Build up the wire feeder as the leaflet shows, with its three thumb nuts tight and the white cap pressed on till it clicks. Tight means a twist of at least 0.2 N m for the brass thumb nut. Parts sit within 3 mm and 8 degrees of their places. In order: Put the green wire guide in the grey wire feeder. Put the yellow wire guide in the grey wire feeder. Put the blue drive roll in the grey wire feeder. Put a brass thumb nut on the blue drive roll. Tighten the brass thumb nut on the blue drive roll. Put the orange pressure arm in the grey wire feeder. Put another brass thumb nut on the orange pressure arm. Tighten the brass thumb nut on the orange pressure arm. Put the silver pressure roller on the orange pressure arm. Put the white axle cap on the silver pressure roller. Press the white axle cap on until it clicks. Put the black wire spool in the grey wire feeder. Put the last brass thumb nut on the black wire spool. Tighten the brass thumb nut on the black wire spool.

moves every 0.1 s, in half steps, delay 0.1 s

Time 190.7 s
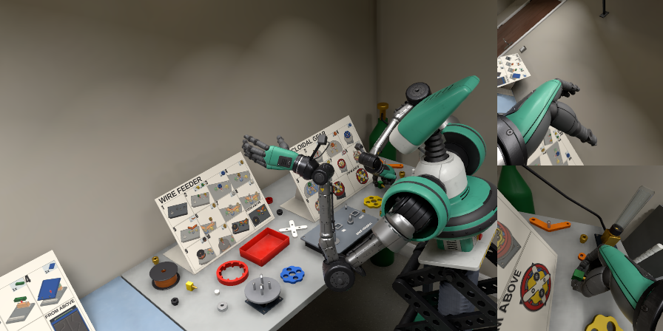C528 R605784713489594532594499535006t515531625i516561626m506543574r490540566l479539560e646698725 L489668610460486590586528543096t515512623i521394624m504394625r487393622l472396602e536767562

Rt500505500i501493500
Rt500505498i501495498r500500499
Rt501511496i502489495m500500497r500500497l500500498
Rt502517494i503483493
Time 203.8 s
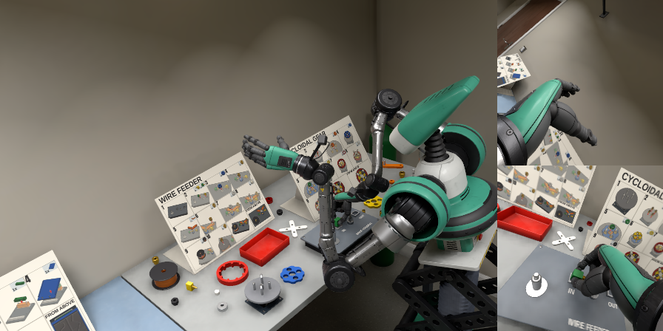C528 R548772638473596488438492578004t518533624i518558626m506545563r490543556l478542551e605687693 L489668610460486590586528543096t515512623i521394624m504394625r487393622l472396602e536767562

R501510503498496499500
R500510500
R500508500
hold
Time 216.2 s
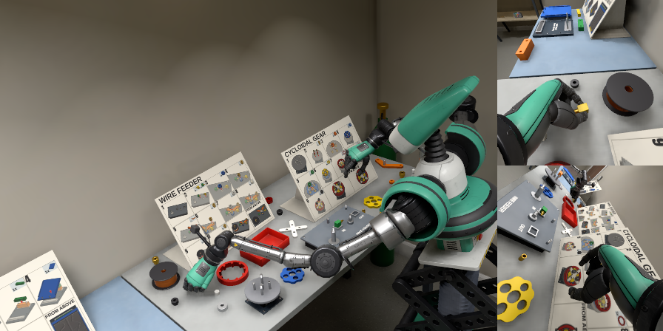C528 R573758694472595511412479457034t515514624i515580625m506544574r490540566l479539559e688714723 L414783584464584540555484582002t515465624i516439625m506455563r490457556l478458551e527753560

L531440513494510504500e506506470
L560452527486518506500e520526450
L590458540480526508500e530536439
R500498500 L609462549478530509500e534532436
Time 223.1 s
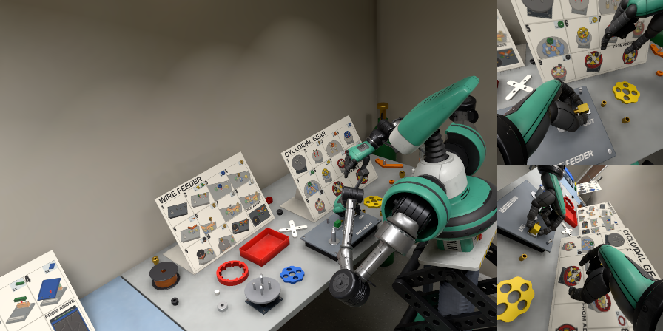C528 R573758694472595511412479457034t515514624i515580625m506544574r490540566l479539559e688714723 L565775653547584528566488426013t515472624i515432625m507455564r490457557l478459552e541769546

R504498502 L500496500499500502500i500499501m500500506r500504505l501503504
R526498511501500498500 L502476501495502506500i500502501m500500506r500502506l501502505
R552498526504502497500 L500456500489502513500t500505500i500498500m500499503r500500504l500500503
R580494546505504494500 L483446489488504519500t500511501i500492500r500499503l500499503
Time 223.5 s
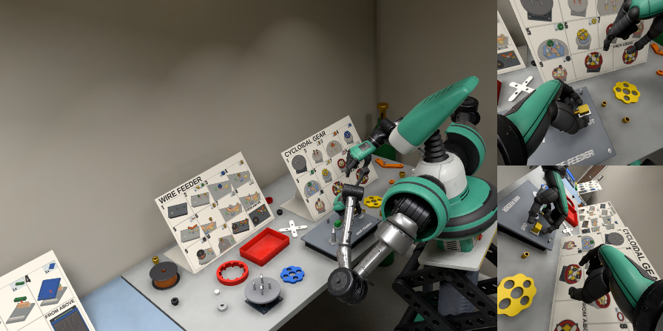C528 R578758696473595512412480458034t515514624i515580625m506544574r490540566l479539559e694719721 L565771653544587525566488426017t515475624i515430626m507456571r490459564l478461558e539768551

R596488563506504492500 L462444477491508522500t500512501i500490500m500500502r500500502
R599478575507506490500 L436442462495514524500t500508500
R592468585509506491500 L417442452498516526500m500501502
R578458594508508493500e529538463 L407444445498518526500
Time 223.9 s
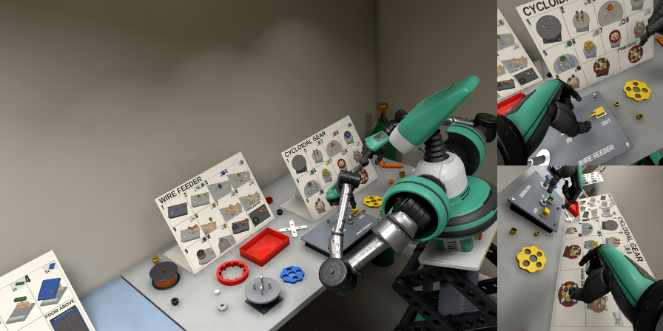C528 R597754712478596518409486460034t515514624i515580625m506544574r490540566l479539559e709734709 L552759646530594518562496421033t515486624i515421626m507456573r490459566l478460559e533759548

R566452602505510494500e510520485 L408448442498518526500
R552446608505512494500e498500504 L410452438498520526500
R541442612505514494500e486482520 L409456435497520528500l501501500
R530444615506514496500e480470526 L409460431496520527500
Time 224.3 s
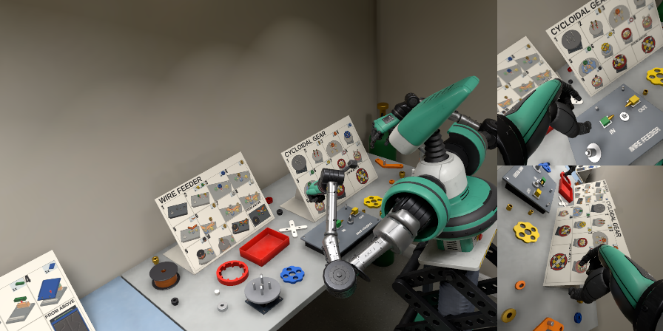C528 R609743734482596523406490467034t515514624i515580625m506544574r490540566l479539559e709735708 L533749633513598514550506413033t515486624i515421626m507456574r490459566l478461559e534748532

R521458620506514496500e473466531 L411466427495520529500
R508484624507514495500 L412468425495522529500
R493516623507514495500 L415472427491522527500e522490464
R477550611507510495500 L424474436490518524500
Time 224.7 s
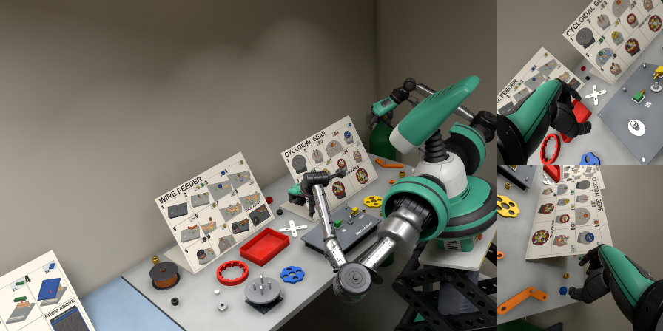C528 R611740759487595528403494476034t515514624i515580625m506544574r490540566l479539559e704728714 L514742617496599509534510407033t515486624i515421626m507456574r490459566l479461559e540742521

R465578594507508495500 L437478447492516521500
R458596577 L455484460495512515500
R456602567506504496500 L470490474496506509500
R460596558 L486494487497502505500
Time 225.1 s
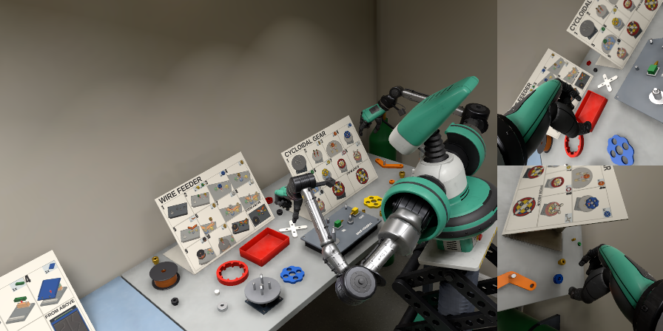C528 R603758776492595531402498480034t515514624i515580625m506544574r490540566l479539559e696721720 L503738608485599506525510404033t515486624i515421626m507456574r490459566l479461559e542743520

R465584548504502497500
R476568531504502497500
R488550516
R495532506
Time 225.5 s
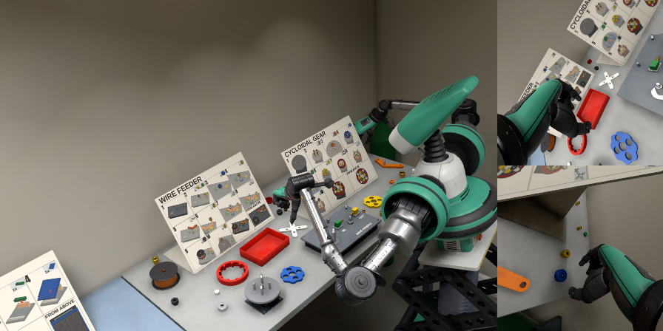C528 R598773783494594533402501481034t515514624i515580625m506544574r490540566l479539559e689719723 L503738607484599506524510403033t515486624i515421626m507456574r490459566l479461559e542743520

R499518502
L500500500
hold
hold
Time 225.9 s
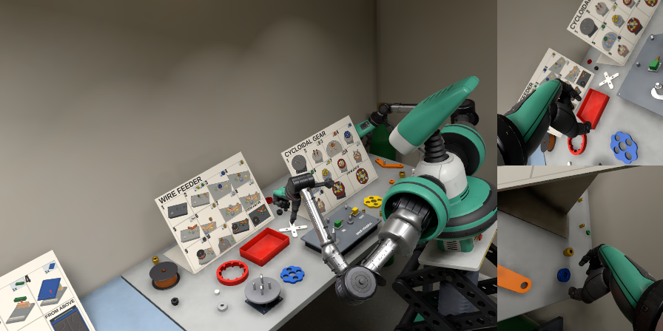C528 R598775783494594533402500481034t515514624i515580625m506544574r490540566l479539559e689719723 L503738607484599506524510403033t515486624i515421626m507456574r490459566l479461559e542743520

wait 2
R500518500500498500500
R497538501
R497542501500498500500
R497536501t500503500i500497500
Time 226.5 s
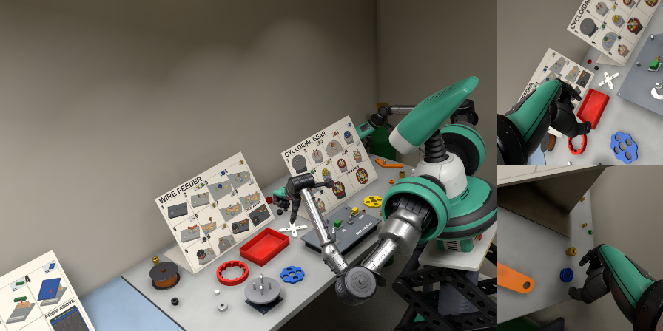C528 R597780783494594533402501480034t515514624i515580625m506544574r490540566l479539559e687720724 L503738607484599506524510403033t515486624i515421626m507456574r490459566l479461559e542743520

R500530500t500506500i500495500
R500524500i500495500
R500514500t500504500i500495500
R500504500t500504500i500495500
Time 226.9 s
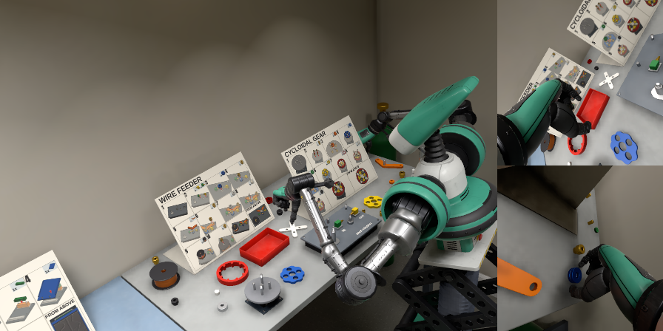C528 R597786783493594533402500480026t515519624i515575625m506544574r490540566l479539559e686720725 L503738607484599506524510403033t515486624i515421626m507456574r490459566l479461559e542743520

Ri500495500
Rt500503500i500495500
Rt500504500i500494500
Ri500494500
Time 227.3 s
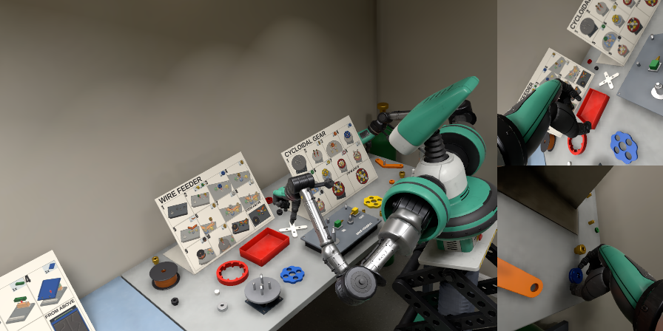C528 R597786783493594533402500480021t515522624i515571626m506544574r490540566l479539559e686720724 L503738607484599506524510403033t515486624i515421626m507456574r490459566l479461559e542743520

Rt500504500i500494500
Rt501502500i501496499
R502498501t501508498i502490497m500500499r500500498l500500499
R502478501500498500500t501515496i502484495m500500497r500500497l500500497
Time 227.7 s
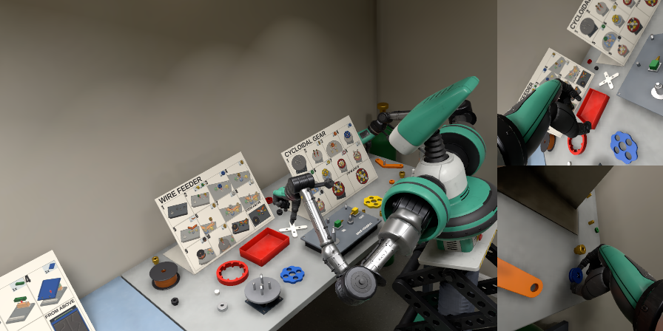C528 R597786783493594533402500479018t515523624i515568625m506544574r490540566l479539559e687720724 L503738607484599506524510403033t515486624i515421626m507456574r490459566l479461559e542743520

R504454497500496500500t501517495i502483495l501500497
R512438479499488497500t501516496i502486496m500500497r500500497
R527436458499478493500t501513497i502487497m500500497r500500497l501501497
R541434435501464489500t501515496i502485496m500500497
